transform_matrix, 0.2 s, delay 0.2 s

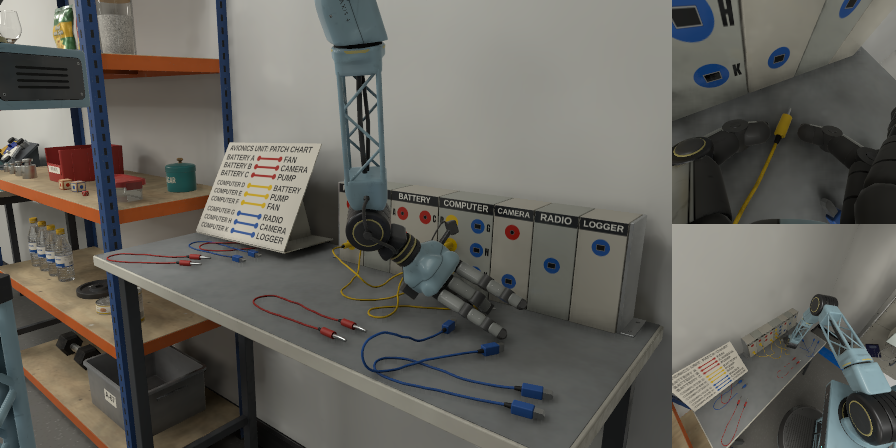R 522 -669 12, 32 -71 -63, -83 -53 17, 31, tips 0 -28 157, 30 124 157, 0 26 160, -30 125 157. Base. Camera -469 -713 412, 92 31 -24, 32 -95 -1
matrix: 0.450 -0.833 0.322 0.522 -0.467 -0.526 -0.711 -0.669 0.761 0.169 -0.626 0.012; gripper: 0.031; thumb: 0.000 -0.028 0.157; index: 0.030 0.124 0.157; middle: 0.000 0.026 0.160; ring: -0.030 0.125 0.157
base: 0.000 0.000 0.000

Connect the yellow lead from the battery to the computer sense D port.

matrix: 0.454 -0.832 0.319 0.521 -0.466 -0.527 -0.711 -0.667 0.760 0.174 -0.627 0.011; gripper: 0.021; thumb: 0.000 -0.023 0.158; middle: 0.000 0.021 0.160
